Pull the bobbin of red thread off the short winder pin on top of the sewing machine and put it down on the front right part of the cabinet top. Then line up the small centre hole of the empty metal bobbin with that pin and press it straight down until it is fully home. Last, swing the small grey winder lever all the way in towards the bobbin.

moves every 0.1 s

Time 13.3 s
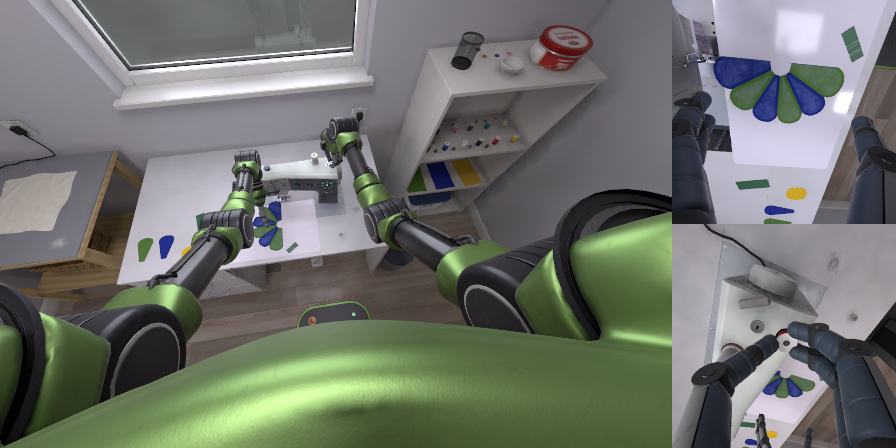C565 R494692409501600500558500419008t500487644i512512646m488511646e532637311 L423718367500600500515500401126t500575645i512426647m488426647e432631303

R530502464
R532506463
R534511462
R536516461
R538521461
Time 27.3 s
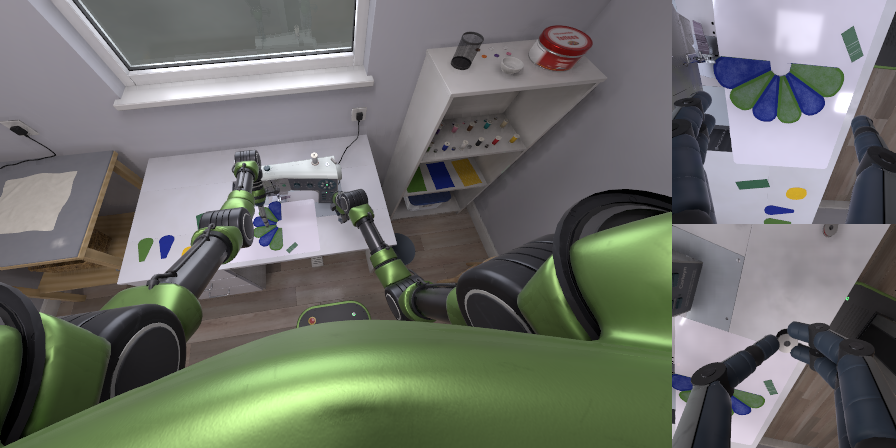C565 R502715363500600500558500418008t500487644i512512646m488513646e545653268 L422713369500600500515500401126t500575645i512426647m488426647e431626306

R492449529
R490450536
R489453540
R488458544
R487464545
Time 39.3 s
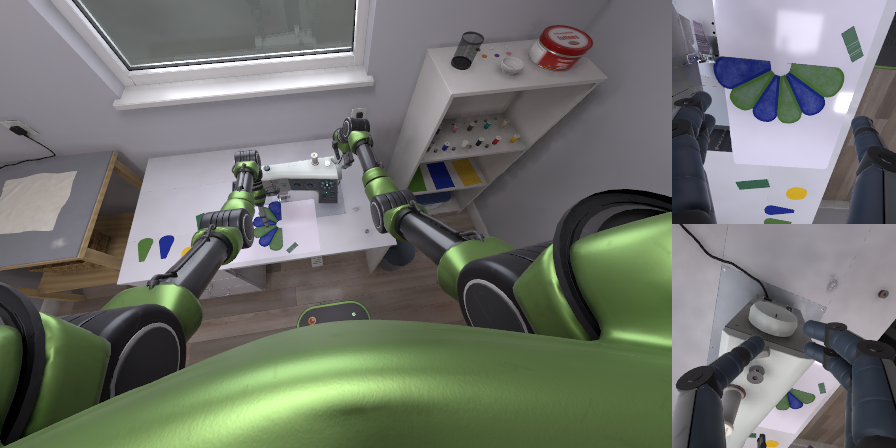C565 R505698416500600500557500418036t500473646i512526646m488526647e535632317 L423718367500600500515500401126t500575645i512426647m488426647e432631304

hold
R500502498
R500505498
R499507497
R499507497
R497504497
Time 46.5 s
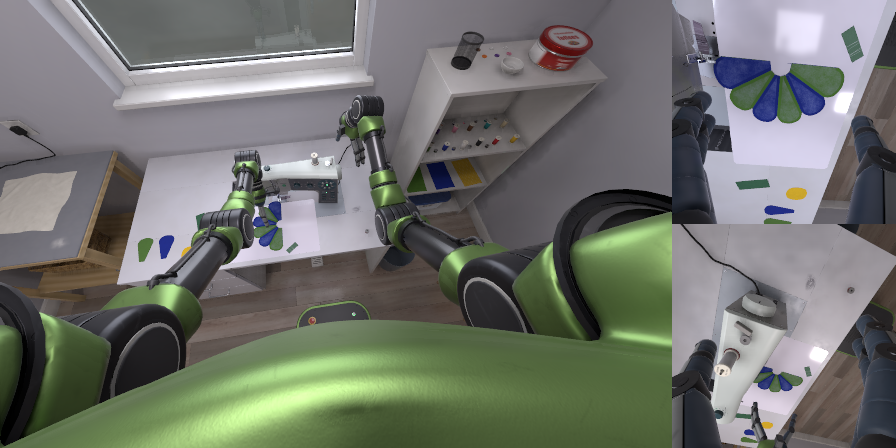C565 R511673408500600500557500418126t500425645i512574647m488574646e538638311 L423718367500600500515500401126t500575645i512426647m488426647e432631304

done
